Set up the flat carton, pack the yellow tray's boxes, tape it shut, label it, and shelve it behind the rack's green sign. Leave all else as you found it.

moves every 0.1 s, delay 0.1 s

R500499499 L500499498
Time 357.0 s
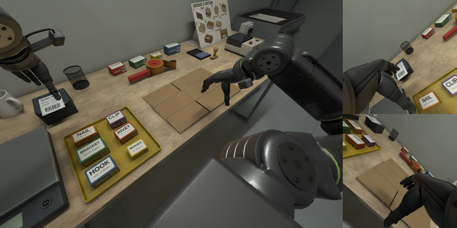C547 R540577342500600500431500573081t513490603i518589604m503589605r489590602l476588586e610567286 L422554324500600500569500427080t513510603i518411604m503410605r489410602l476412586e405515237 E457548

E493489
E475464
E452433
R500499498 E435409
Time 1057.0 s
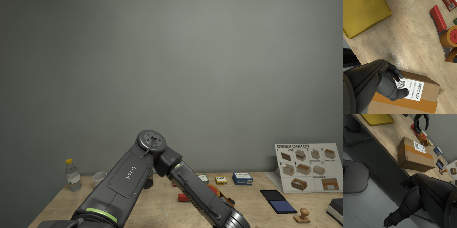C517 R592636240510595469472533590081t513489603i517588605m503590606r490590602l476588586e616567165 L541634331573554541556417510025t512480604i517442605m504441605r489441602l477439592e463556337 E535517

E315500
E311500
E311500
E314500
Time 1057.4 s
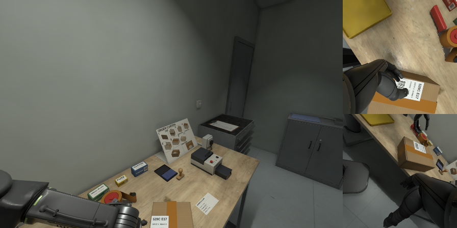C517 R555635300529595486416533543081t513489603i517588605m503590606r490590602l476588586e626567265 L454634327522554581532417547025t512480604i517442605m504441605r489441602l477439592e396556275 E489517

E321500
E331500
E345500
E361500
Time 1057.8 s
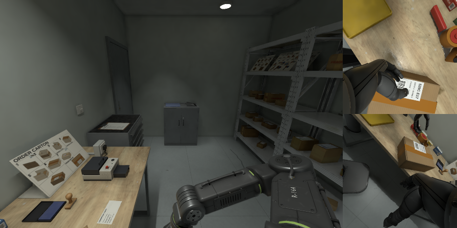C517 R491635316531595509409533475081t513489603i517588605m503590606r490590602l476588586e568567338 L399634269462554575492417556025t512480604i517442605m504441605r489441602l477439592e391556191 E447517

E379500
E400500
E423500
E447500
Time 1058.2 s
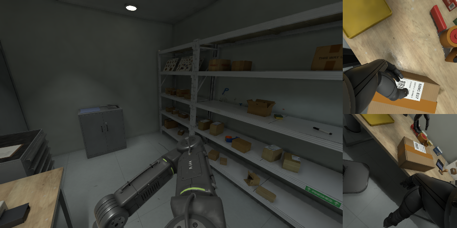C517 R452636302524595522430533437081t513489603i517588605m503590606r490590602l476588586e511567356 L391634218432554549468417546025t512480604i517442605m504441605r489441602l477439592e418556145 E420517

hold
hold
hold
hold
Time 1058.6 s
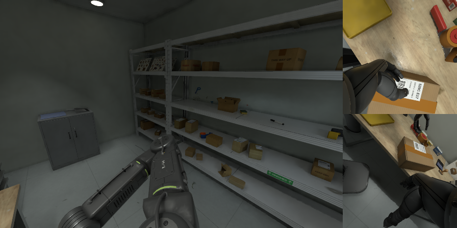C517 R445636296521595524437533430081t513489603i517588605m503590606r490590602l476588586e497567356 L392634207427554542463417543025t512480604i517442605m504441605r489441602l477439592e427556137 E414517

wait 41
E504501
E520507
E546517
E579529
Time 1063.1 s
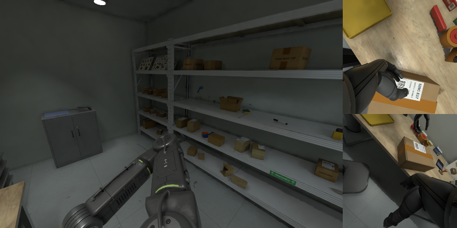C518 R449635300523595523432533434081t513489603i517588605m503590606r490590602l476588586e506566356 L391633214430554547466417545025t512480604i517442605m504441605r489441602l477439592e421556142 E418519

E609540
E635549
E653556
E662559
